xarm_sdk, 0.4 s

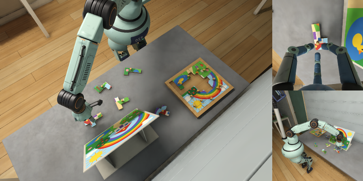R 318 -565 67, 0 0 -100, 72 -70 0, 25, tips 0 -21 147, 18 11 146, -18 10 147. Base. Camera 679 -517 932, -34 25 -91, 63 78 -2
arm.set_servo_cartesian([317.8, -564.6, 66.7, -179.8, 0.1, 46.0])
arm.set_gripper_position(151)
arm.move_thumb(0.0, -20.5, 146.9)
arm.move_index(17.7, 10.6, 146.4)
arm.move_middle(-18.0, 10.1, 146.7)
base.move(0.0, 0.0, 0.0)

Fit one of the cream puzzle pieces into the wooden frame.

arm.set_servo_cartesian([317.6, -565.6, 53.1, -180.1, 0.2, 45.9])
arm.set_gripper_position(153)
arm.move_index(18.6, 10.9, 146.4)
arm.move_middle(-18.1, 10.2, 146.6)
base.move(0.0, -0.2, 0.0)
